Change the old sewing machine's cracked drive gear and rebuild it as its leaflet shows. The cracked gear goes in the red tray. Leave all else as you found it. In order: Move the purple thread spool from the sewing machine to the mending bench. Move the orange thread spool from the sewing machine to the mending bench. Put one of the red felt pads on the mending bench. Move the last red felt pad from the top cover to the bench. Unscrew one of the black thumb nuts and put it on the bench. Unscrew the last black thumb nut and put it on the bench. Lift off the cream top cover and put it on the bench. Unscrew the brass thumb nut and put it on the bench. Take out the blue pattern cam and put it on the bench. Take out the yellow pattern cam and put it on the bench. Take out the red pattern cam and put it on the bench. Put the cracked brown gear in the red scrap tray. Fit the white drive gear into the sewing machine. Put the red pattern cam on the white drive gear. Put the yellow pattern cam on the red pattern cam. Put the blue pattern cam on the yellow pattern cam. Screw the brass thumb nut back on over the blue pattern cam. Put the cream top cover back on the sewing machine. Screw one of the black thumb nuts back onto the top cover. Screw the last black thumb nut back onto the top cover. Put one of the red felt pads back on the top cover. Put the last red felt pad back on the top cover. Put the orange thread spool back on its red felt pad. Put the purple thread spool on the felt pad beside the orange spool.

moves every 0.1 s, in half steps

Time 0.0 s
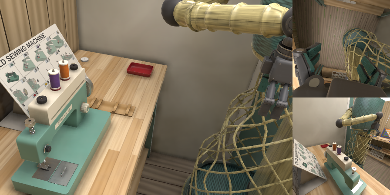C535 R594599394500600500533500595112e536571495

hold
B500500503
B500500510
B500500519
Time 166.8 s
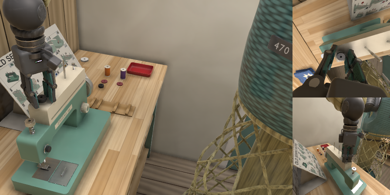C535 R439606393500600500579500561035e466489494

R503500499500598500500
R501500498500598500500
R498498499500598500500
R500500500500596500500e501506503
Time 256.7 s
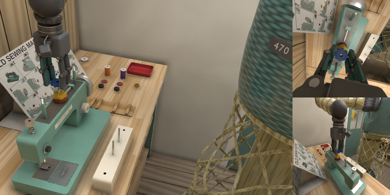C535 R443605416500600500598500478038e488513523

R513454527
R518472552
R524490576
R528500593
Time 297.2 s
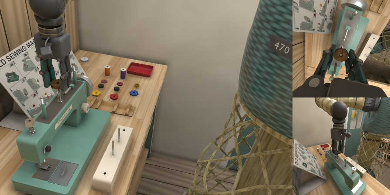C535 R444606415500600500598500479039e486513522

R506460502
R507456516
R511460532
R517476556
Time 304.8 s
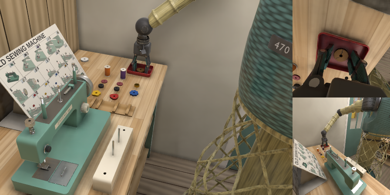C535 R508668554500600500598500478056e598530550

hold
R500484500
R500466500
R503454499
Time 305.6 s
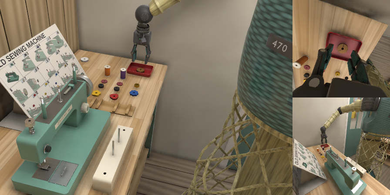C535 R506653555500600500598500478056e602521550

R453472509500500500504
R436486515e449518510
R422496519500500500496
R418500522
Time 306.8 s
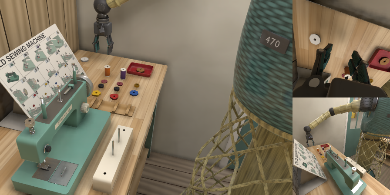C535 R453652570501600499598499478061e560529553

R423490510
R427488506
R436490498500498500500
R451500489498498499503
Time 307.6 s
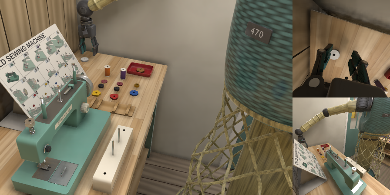C535 R434661580505600498597495477059e539530549

R360410436519476529500
R360408430523474529500e330456446
R386420434522478526500e326448444
R407420446527472524500
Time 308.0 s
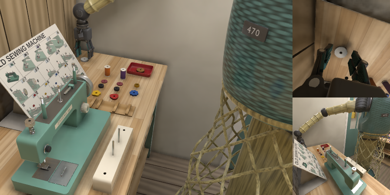C535 R429665575502600496597497477059e534529548

R430420466532472521500
R430418464
R431424462
R424426464
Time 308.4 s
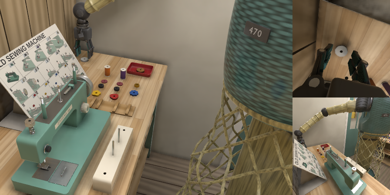C535 R429663574500600499598499479059e535528548

R429430468
R428430469
R439438474526476515500
R457454483528476511500e345462445
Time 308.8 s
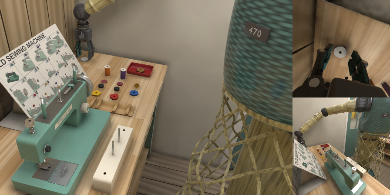C535 R430665575501600498598498479059e534528548

R477466493531476508503
R496478500533476502500e343470440
R517488511535474499496
R531492519538474498500
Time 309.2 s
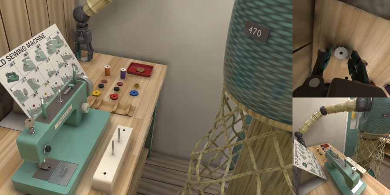C535 R429668574501600498598498479056e529525546

R557500535540476492500
R567498544540474490500
R574498551543472489500
R582500565
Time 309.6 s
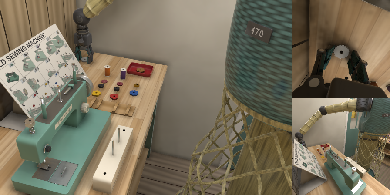C535 R429670571501600496598498479057e526525545

R586500575546474486500
R584498581
R568494583545474485500
R553490583543474485500
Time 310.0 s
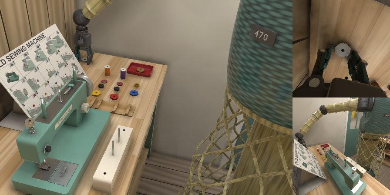C535 R429670569500600497598499479058e523525544

R536482577541474488500
R539478586541476488500
R538476599539478488500
R536478579533478487500
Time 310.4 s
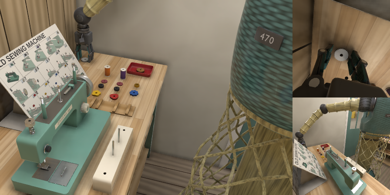C535 R429668575500600502598501478057e520524543

R536490551525478486500
R532490534520478488500
R531482531521480491500
R539478533
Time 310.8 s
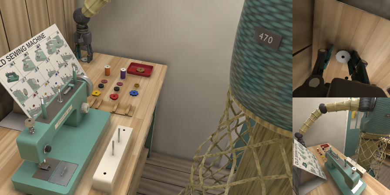C535 R428669574500600498598500478057e516524541

hold
R544480541
R544480545529478488500
R546480548531476487497
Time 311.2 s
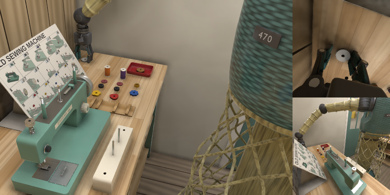C535 R428670574499600497597500478060e517524542

R545480550534476485500
hold
R533478554532476485497
R524480553530478484475
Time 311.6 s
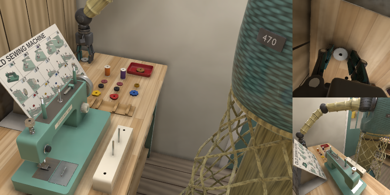C535 R429669573498600500598502479057e518524542

R525482546523480485500
R535488536515482489500
R529484524512482492500
R529486520
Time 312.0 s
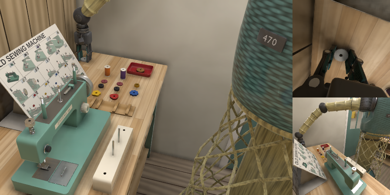C535 R429669575500600499598499479040e513523540

R529486518514482493500
hold
R537484527521482491500
R537484532
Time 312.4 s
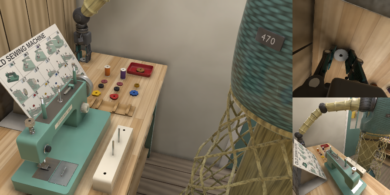C535 R428669574500600498598499478040e514523540

R539484533
R539480533523478490500
R541474533
R540466529
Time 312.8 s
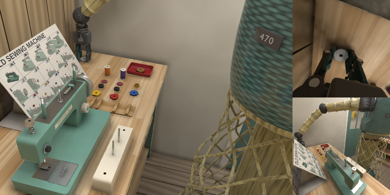C535 R428668574500600498598499479040e516524541

R538458519522480494500
R506436507519482501500e473502487
R488426502516484502500
R487422501518486503500e463506485
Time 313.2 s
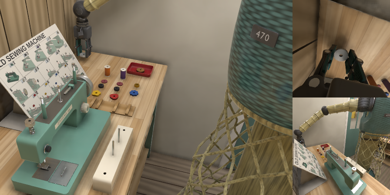C535 R429660574500600496597499478040e530527546

R475414492517488507500
R470410473512488509500
R474416436507488509500
R491428404501486509500
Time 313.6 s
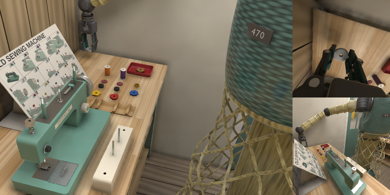C535 R437653576503600499597497476040e545528550

R517440382496486505500
R538446371494488504500
R548442366
R560442365494488504500
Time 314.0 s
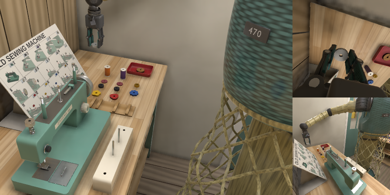C535 R445640567499600503597501476040e563525553

R507504423492490499500 B500500500
R509524428
R503520437
R499518452493492497500
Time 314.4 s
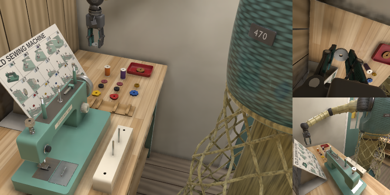C535 R447641565499600501598501478040e563525553

R500516468495496496500
R502514479
R505514487496498499500
R506512490496500499500
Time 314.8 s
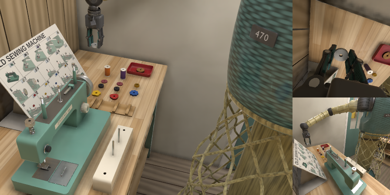C535 R446642566500600501598501478040e561526553

R506512490
R504510489499500497500
hold
R507506481
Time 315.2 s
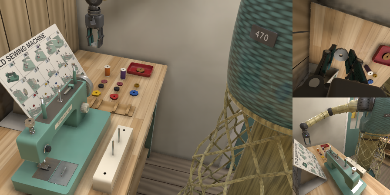C535 R446642567500600502597501477040e560526553

R510504476
R512500468
R514498465
R515500461
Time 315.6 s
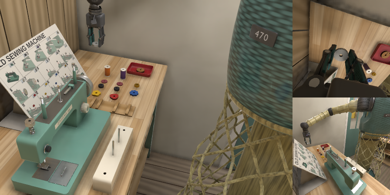C535 R448640565500600502597501477040e563525553

R515500456
R514498458
R514496460496500499500
R514494465
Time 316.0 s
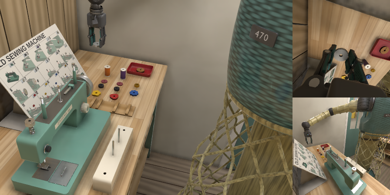C535 R450637559499600502597501477040e566525553

R513494467
R513496467
R512496468
R512496468
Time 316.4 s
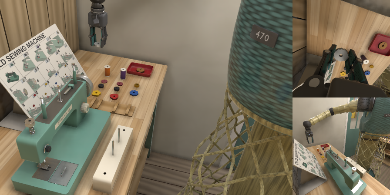C535 R452635554500600501597501477040e568525553

R512496468
R512496468
R512494470498498499500
R512494470
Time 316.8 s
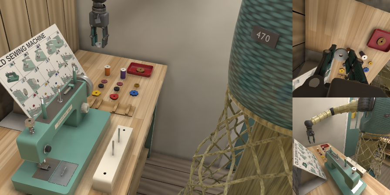C535 R455632548499600501597501478040e571524553

R512494470
R511494472
R509494471
R508496475
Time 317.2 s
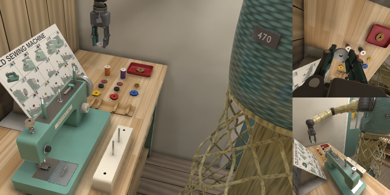C535 R457630543499600501597501478040e572524553

R509496478
R507498483
R504502491
hold
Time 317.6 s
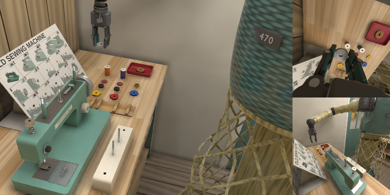C535 R458629541500600501597501478040e573524553

hold
hold
hold
R501506496
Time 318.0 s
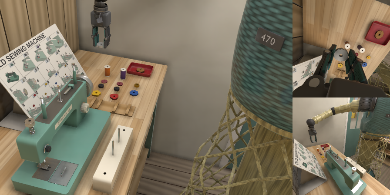C535 R458629541500600501597501478040e572524553

hold
hold
hold
R502500490
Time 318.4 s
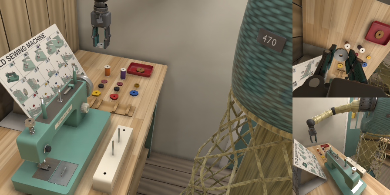C535 R458630541500600501597500478040e572524553

R504494480
R506490474
R507490471
R507490471
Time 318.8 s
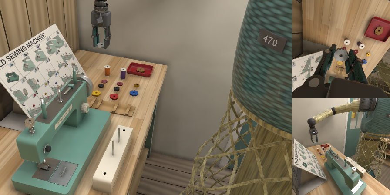C535 R459627535500600501597501478040e572524553

R505488470
R505488470
R505488470
R507488472
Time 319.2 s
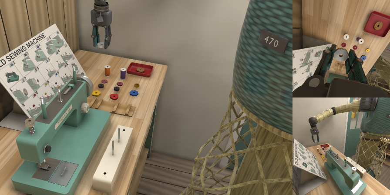C535 R460624529500600501597501478040e573524553

R507488472
R505488472
R505488472
R505490472
